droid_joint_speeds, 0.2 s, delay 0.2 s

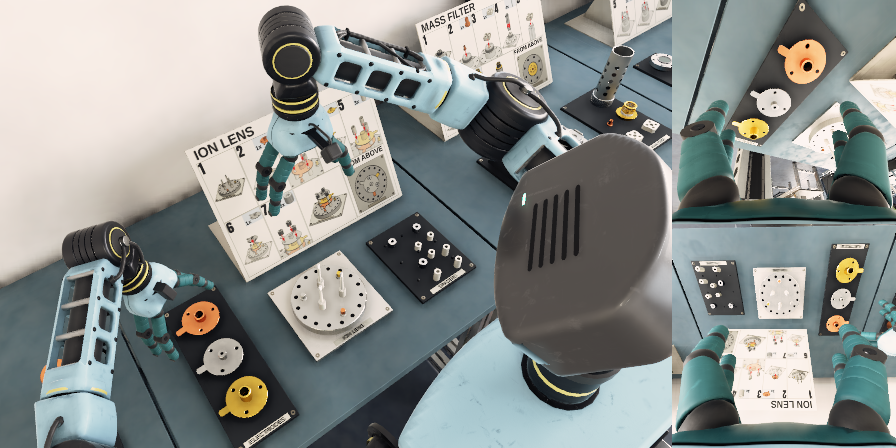R joints 105 2 -69 64 95 -115 -24, 476 18 360, 0 0 -100, 0 100 0, 112, tips 19 -66 131, 19 66 131, -19 66 131, -19 -66 131. L joints 74 50 -69 80 -87 94 -26, 527 261 136, -9 -24 -97, 58 -80 14, 112, tips 19 66 131, 19 -66 131, -19 -66 131, -19 66 131. Torso joints 730. Base. Camera 11 264 892, 54 -34 -77, -57 -82 -4

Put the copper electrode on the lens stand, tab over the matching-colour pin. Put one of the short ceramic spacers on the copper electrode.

[0.02, -0.02, 0.01, -0.03, 0.00, -0.01, -0.01, 0.00, 0.000, 0.000, 0.000, 0.000, 0.000, 0.000, 0.000, 0.000, 0.000, 0.000, 0.000, 0.000, 0.27, -0.22, -0.42, -0.14, -0.01, -0.12, 0.12, 0.00, 0.000, 0.000, 0.000, 0.000, 0.000, 0.000, 0.000, 0.000, 0.000, 0.000, 0.000, 0.000, -0.009, 0.000, 0.000, 0.00]
